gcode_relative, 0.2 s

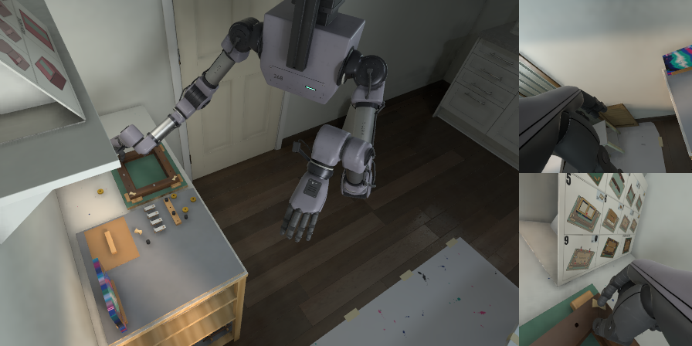R 361 -678 56, 0 -8 -100, -12 -99 8, 8, tips 15 30 124, 22 62 125, 5 43 74, -11 40 66, -27 38 59. L 520 208 436, 0 0 -100, -100 0 0, 96, tips 15 12 123, 26 -105 124, 5 -106 125, -16 -106 122, -40 -102 103. Base. Camera 1032 306 1142, -63 -26 -73, -46 88 8

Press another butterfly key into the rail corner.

T1 G91 G1 X0.1 Y-0.2 Z-0.9 A0.0 B0.0 C0.0 S7.9
